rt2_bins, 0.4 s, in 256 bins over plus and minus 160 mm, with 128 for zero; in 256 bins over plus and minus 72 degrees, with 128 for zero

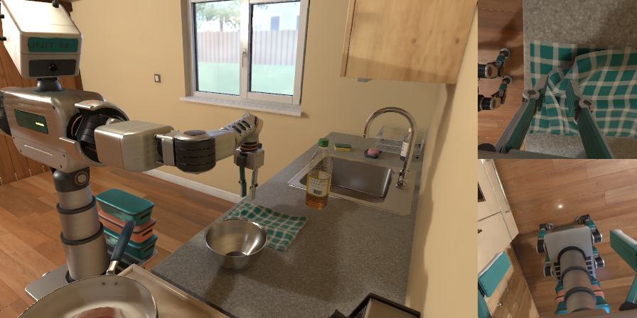R 418 18 1143, 0 0 -100, 0 -100 0, 144. L -294 613 985, 0 1 -100, 13 99 1, 30. Camera 565 1110 1499, -79 -50 -35, -54 84 1

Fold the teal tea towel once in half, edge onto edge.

0 128 128 128 128 128 128 0 127 126 117 128 128 73 211
